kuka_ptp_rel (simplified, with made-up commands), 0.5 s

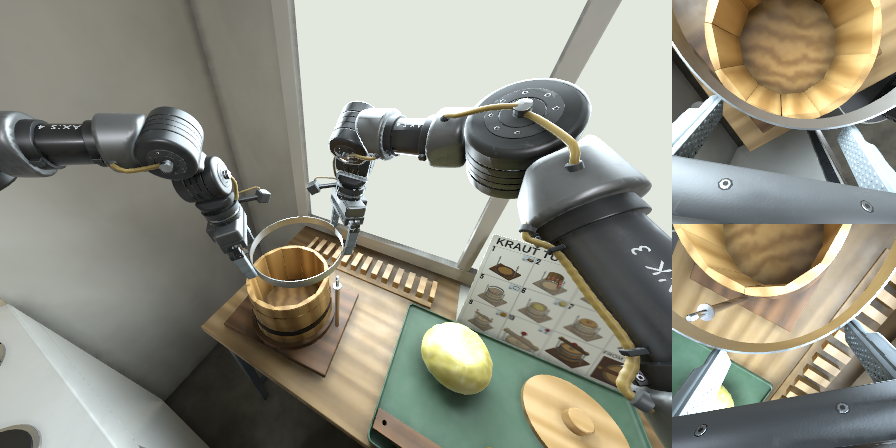R joints 114 -9 -117 61 -66 42 -128, 583 38 291, -7 14 -99, 92 39 -1, 107. L joints 119 41 -110 116 -71 17 -81, 492 250 290, 7 -14 -99, -92 -40 -1, 107. Torso joints 753. Base. Camera 136 9 682, 78 7 -62, 9 -100 0

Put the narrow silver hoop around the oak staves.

R: PTP_REL {A1 -0.02, A2 0.28, A3 -0.01, A4 0.26, A5 0.02, A6 -0.11, A7 -0.06}
R: GRIP(105.7)
L: PTP_REL {A1 -0.10, A2 -0.26, A3 0.09, A4 -0.07, A5 0.06, A6 -0.04, A7 0.21}
L: GRIP(106.3)
SET_base({forward 0.0, left 0.0, turn_left 4.03})
